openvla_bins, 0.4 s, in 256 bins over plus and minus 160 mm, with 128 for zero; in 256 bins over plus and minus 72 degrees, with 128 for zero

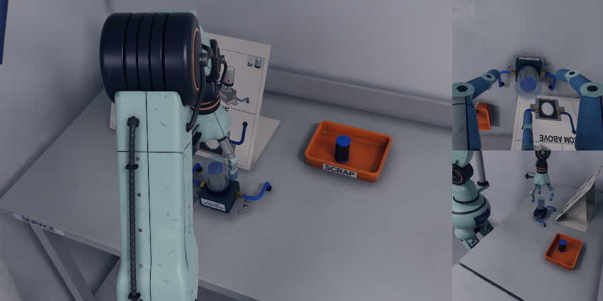R -25 18 1090, 10 70 71, -64 -50 59, 104, tips 0 -59 147, 53 30 146, -51 30 146. Base. Camera 917, -10 -70 -70

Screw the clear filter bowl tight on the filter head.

127 124 125 128 128 128 186 128 128 128 128 128 128 128 128 128 128 128 128
